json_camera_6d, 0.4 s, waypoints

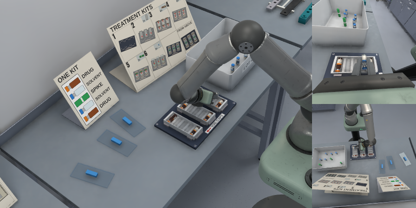R 225 -35 1745, 61 1 79, 76 28 -59, 15. Camera 1312, -6 -69 -72
{"arm": {"position": [0.225, -0.035, 1.745], "rotation": [0.228, -0.960, -0.161, 0.757, 0.279, -0.590], "gripper": 0.015}}

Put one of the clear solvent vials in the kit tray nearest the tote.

{"arm": {"position": [0.225, -0.032, 1.748], "rotation": [0.235, -0.960, -0.152, 0.759, 0.279, -0.589], "gripper": 0.011}}
